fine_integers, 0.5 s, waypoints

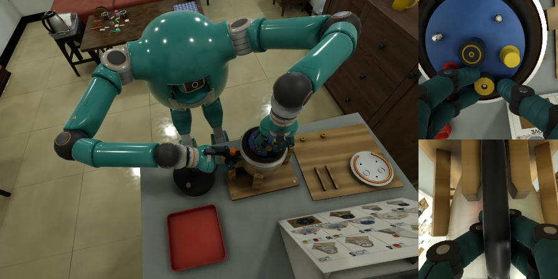R 484 98 131, 1 84 -54, -100 1 0, 0, tips 0 13 138, 12 0 142, -12 -3 142. L 512 196 221, -3 -5 -100, 31 95 -6, 16, tips 0 17 145, 12 -16 146, -12 -16 146. Base. Camera 798 20 784, -54 1 -84, 19 97 -11
48393,9755,13086,-16057,16223,8725,0,0,1279,13839,1152,-29,14171,-1151,-283,14179,51183,19578,22118,-4988,-30835,834,1572,0,1696,14534,1151,-1585,14633,-1151,-1587,14644,0,0,0

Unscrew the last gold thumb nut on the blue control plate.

48629,9418,13177,-16165,16107,8775,0,0,3152,12198,1152,-1797,13078,-1152,-2109,13040,51261,19486,21824,-4985,-30841,827,852,0,1246,14534,1151,-1662,14684,-1151,-1137,14644,-5,18,-1
